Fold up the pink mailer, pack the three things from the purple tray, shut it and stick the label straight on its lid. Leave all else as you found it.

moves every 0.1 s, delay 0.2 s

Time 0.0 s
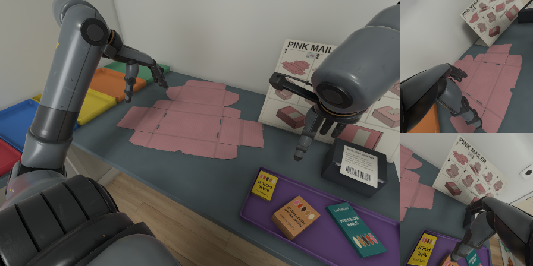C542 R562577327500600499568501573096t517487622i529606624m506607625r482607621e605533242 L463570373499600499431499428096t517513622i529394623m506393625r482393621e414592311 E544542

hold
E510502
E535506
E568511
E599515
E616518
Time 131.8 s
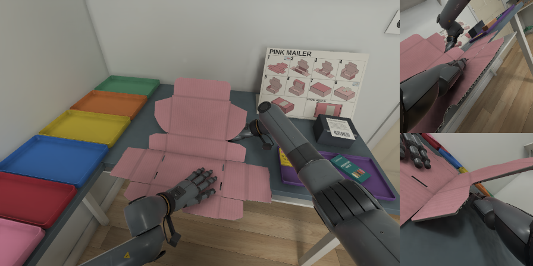C541 R531645391475596514408472526028t558603574i533642596m506653602r478644597e571589296 L498649331522595523439532427030t558397574i533356595m506345598r478354595e402614249 E509541

R500497499 Li500502503m500505505
R499495497500499500500 Lr500503504
R499494496500498499500 Li500501502r500502502
R499493496500498499500 Li500502502m500504505r500502502
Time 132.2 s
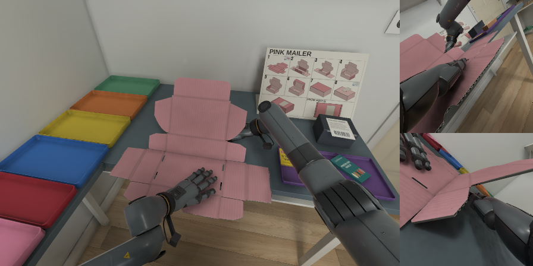C541 R530643391475596514407472525028t558603574i533642596m506653602r478644597e572590295 L498648331522595524439532427029t558397574i533356596m506346599r478355596e402614249 E509541

R499494496500497500500 Lm500504505
R498494495499497500500 Li500501501r500503502
R497494494499498500500 Lm500504505r500503503
R497495493500498500500 Lm500504505
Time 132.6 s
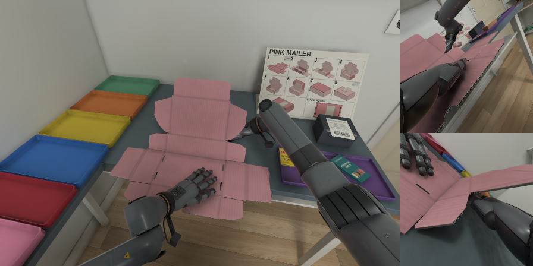C541 R530640389475596513406473522028t558603574i533642596m506653602r478644597e574591294 L498648331522595524439532427028t558397574i533358598m506347601r478356597e402614249 E509541

R498495493500497500500 Lr500503504
R498494492500497499500 Li500500499r500503503
R498495491 Li500500499r500502502
R498495490501499500500t500500499 Li500500498
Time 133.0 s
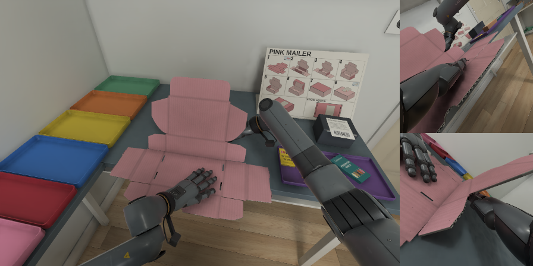C541 R529638385476596512405474518028t558603574i533642596m506653602r478644597e577593292 L498648331522595524439533427028t558397574i533358598m506347601r478356597e402614249 E509541

R499495490 Li500500498
R499496490e511505492 Li500499497r500502503
R499498490501499500500t499501500 Li500499496
R499500489t501500500 Li500498495r500502502
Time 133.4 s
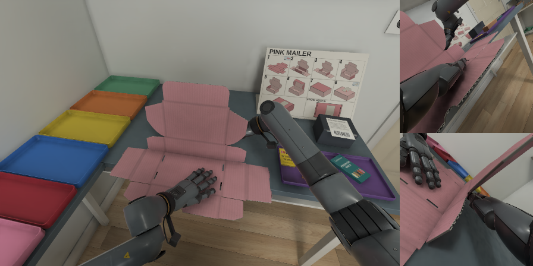C541 R528636381476596513405474517028t556604574i533642596m506653602r478644597e581597288 L498648331522595524439533427028t558397574i533358598m506347601r478356597e402614249 E509541

R498501488t500501500 Li500498495
R498500488501500500500t503499500 Li500499498r500502502
R499500489t504499500 Li500502503
R499501489501501500500t503499500 Li500502504m500505505
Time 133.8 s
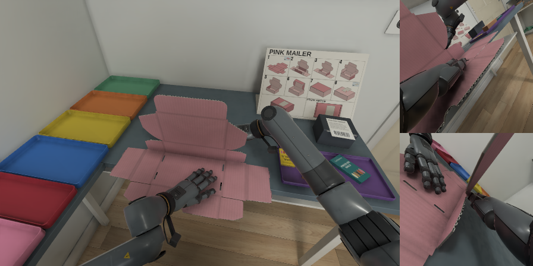C541 R527636376476596515405474517027t556604574i533642596m506653602r478644597e585601283 L498649331522595524439532427029t558397574i534356593m506346601r478356597e402614248 E509541

R499502489t501499500 Li500502504
R499503489501501500500 Li500501501
R499504490502501500500t504498500 Li500501501m500506506
R499505491502501500500t504499500
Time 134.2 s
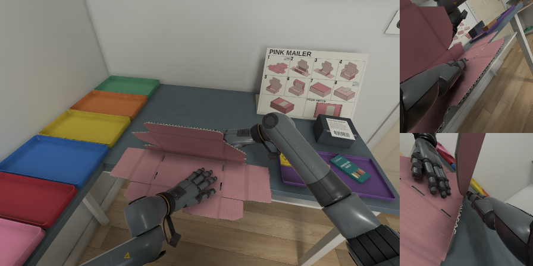C541 R527636371476596516405474518027t555604574i533642596m506653602r478644597e587604279 L498649331522595524439532427029t558397574i533357596m506346600r478356597e402614249 E509541

R498505491502501500500t505498500 Li500501502r500503503
R498506491502501499500t503499500 Lm500506507
R499506492502501499500t504498500 Lm500507507
R499506494t503499500 Li500500501
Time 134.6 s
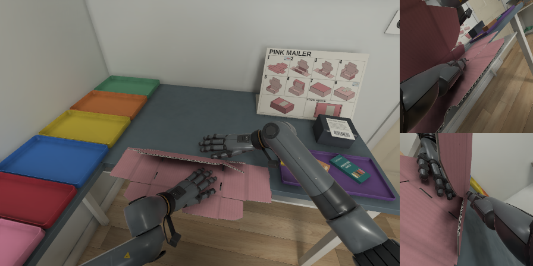C541 R526638367477595520406473519028t556604574i533642596m506653602r478644597e589608274 L498648331522595524439532427028t558397574i533357596m506347601r478356597e402614249 E509541

R498507494502500499500t506498500 Lm500506506
R498508494502501499500
Lm500506507
Rt511496500 Li500501500
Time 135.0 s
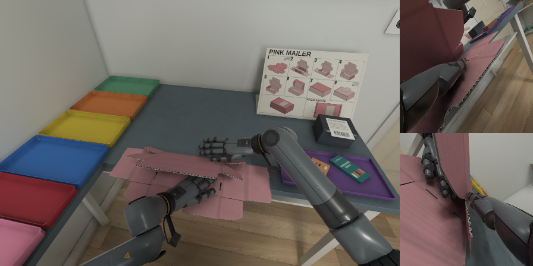C541 R526640365477595522406472521026t552605574i533642596m506653602r478644597e590610270 L498648331522595524439532427028t558397574i533357597m506347601r478356597e402614249 E509541

Li500501500m500507508
Rt513495500 L499505500i500499498m500506507
Rt513495500 Li500500499
Rt514495500
